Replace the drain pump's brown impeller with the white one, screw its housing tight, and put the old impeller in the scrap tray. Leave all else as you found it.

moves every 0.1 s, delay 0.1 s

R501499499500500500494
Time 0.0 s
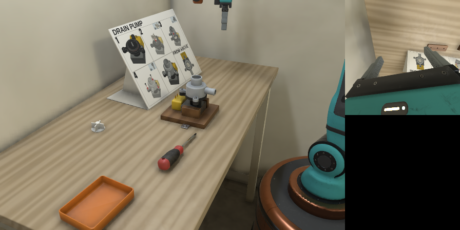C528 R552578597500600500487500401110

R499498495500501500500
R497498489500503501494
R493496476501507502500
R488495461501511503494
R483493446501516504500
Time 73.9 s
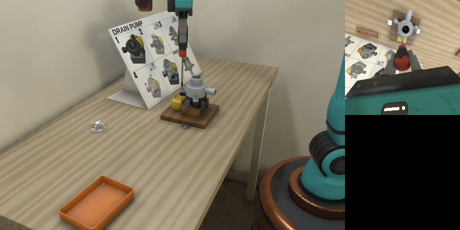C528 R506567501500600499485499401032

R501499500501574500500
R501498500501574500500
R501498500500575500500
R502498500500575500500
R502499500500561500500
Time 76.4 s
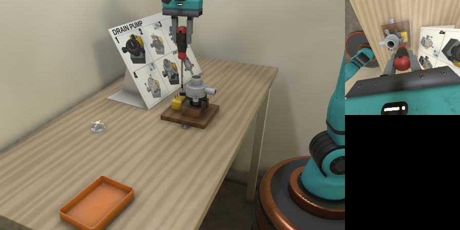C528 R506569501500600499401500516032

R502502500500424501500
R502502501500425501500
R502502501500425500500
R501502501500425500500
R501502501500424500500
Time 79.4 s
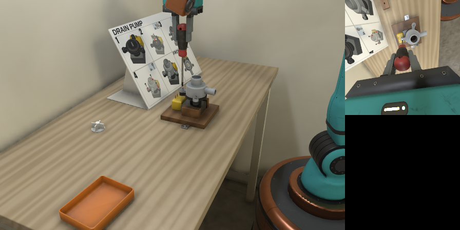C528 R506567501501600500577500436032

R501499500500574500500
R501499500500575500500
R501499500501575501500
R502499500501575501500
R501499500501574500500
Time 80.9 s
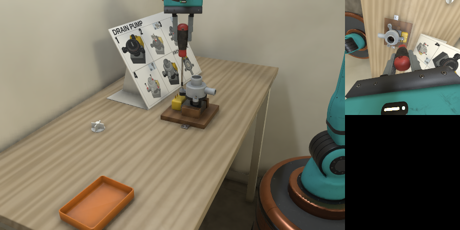C528 R506567501500600500400500504032

hold
R501499500500514500500
R501499499500536500500
R500499499500557500500
R500499499500568499500
R501501500500565499500
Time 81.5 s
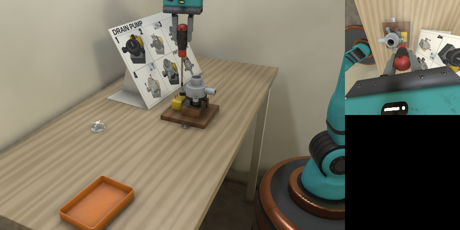C528 R506567501499600500409499541032

R501505500500546499500
R501507500500519499500
R501506500500483500500
R501503500500454500500
R501502500500436500500
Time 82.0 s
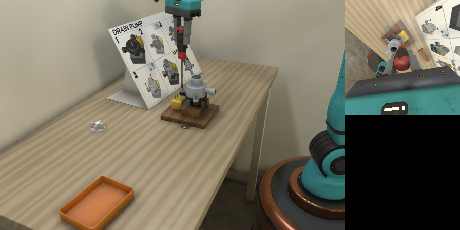C528 R506568501500600500430500571032

R501502500500428500500
R501502500500426500500
R502502500500425500500
R502502500500425500500
R502502500499425500500
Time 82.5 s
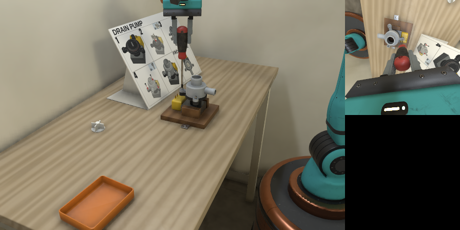C528 R506568501501600500401501483032

R502502501499425500500
R502502501499424500500
R502502501499424500500
R502502500500424500500
R501502500500425500500
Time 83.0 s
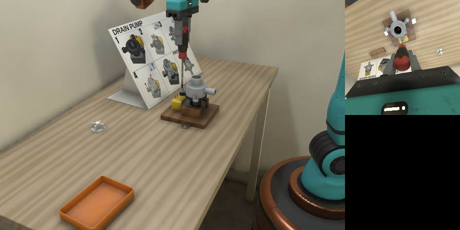C528 R506568501500600500463500407032

R501501501500425500500
R501501501500425499500
R501502501499425499500
R501502501500425500500
R501502501500425500500
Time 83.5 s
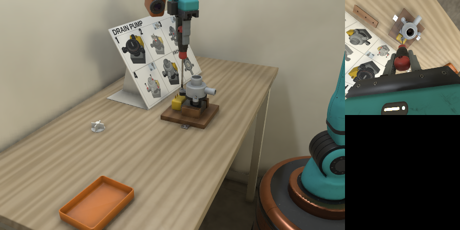C528 R506568501500600500560500420032

R500502500500424500500
R500502500500424499500
R500502500500424499500
R500502500500425500500
R501502500500425500500
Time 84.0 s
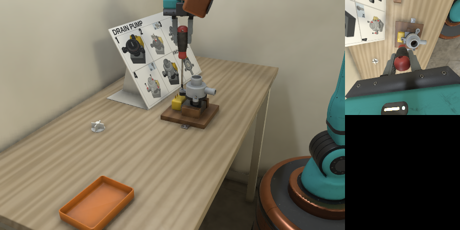C528 R506568501500600500600500509032

R500501500500429500500
R500497500500447500500
R500492500500473500500
R501492500500510500500
R502492500500541501500
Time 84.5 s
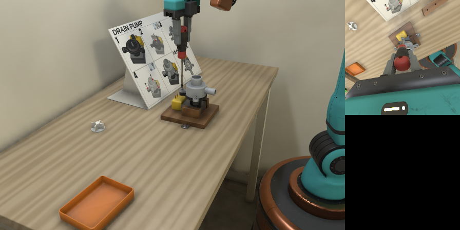C528 R506568501500600500568500573032

R502495500500561500500
R502497500500570500500
R501498500500573500500
R501499500500574501500
R502499500500574501500
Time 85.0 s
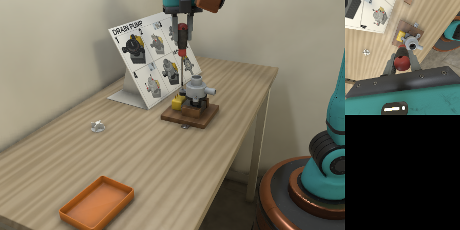C528 R506566501501600500600499500032

R502499500500574501500
R502498500500575501500
R501498500500575501500
R501498500500575500500
R501499500500574500500
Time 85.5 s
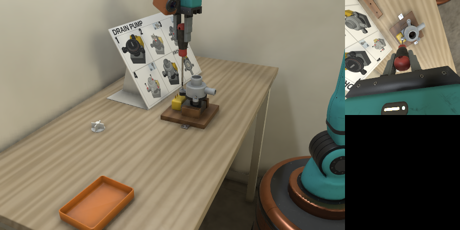C528 R506566501500600500552500414032

R501499499500574500500
R501499499501574500500
R501498499501574500500
R501498500501574500500
R501499500501575500500
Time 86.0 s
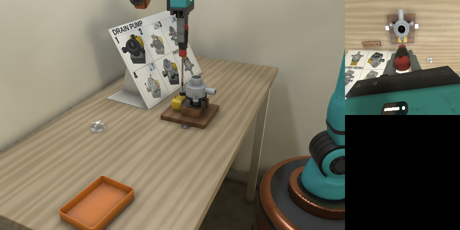C528 R506566501501600499455500411032

R501499500501575500500
R501499500501575500500
R501499500501568500500
R501499500500547500500
R501499500500525500500
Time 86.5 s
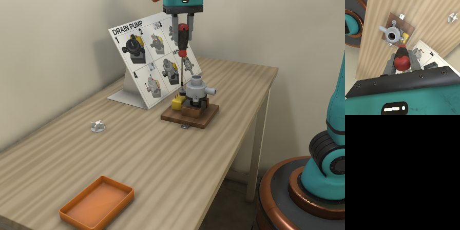C528 R506566501500600500401500489032

hold
hold
R501498500500501500500
hold
hold
R501499500500523500500
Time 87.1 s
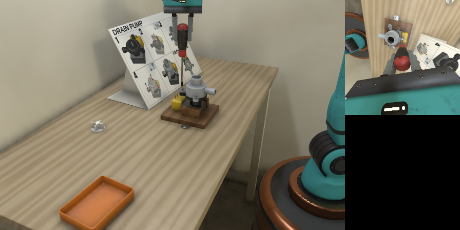C528 R506566501500600500400500504032

R501499500500545500500
R501500500500565500500
R501500500500571500500
R501503500500559499500
R501506500500537499500
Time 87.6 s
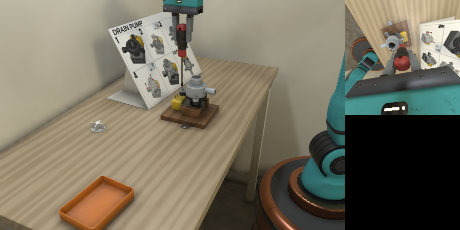C528 R506567501499600500423500564032

R501507500500503499500
R501505500500470500500
R501502500500445500500
R501502500500432500500
R501502500500427500500
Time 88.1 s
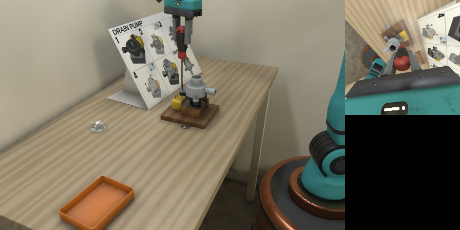C528 R506568501500600500415500553032

R502501500500425500500
R502501500500425500500
R502501500500424500500
R502501501500424500500
R502501501499424500500
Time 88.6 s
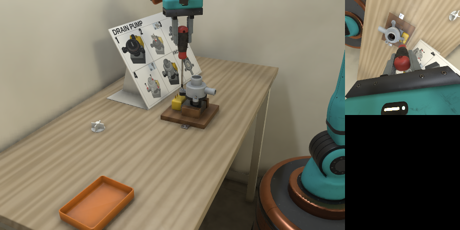C528 R506568501501600500410501456032

R502502501499425500500
R501502501500425500500
R501502501500425500500
R501502501500425500500
R501502501500425500500
